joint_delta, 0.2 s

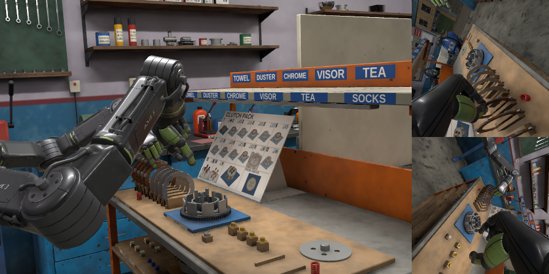R joints 87 69 -50 101 113 -83 -62, 463 -293 231, 50 0 -87, 0 100 0, 27, tips 15 18 124, 15 75 125, 6 44 74, -10 40 66, -21 39 60. L joints 74 38 -45 80 90 -83 -62, 582 186 124, 38 0 -93, 0 100 0, 0, tips 15 -37 125, 17 -51 125, 6 -43 73, -10 -40 65, -21 -39 58. Torso joints 329. Base. Camera 70 -1104 398, 48 87 -14, 87 -49 -5

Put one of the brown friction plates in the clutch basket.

R500500500500500500500499t500500501i500500500m500500500r500500500l500500500 Lt501486495i501507496m500500497r500500497l501500497 B500500500
